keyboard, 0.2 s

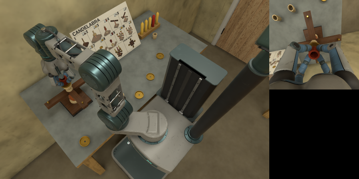R -332 704 480, 0 100 0, -98 0 20, 29, tips 0 -24 157, 24 0 157, 0 24 157, -24 0 157. Base. Camera 938, 1 86 52, 100 -1 0

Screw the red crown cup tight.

> e25 x15
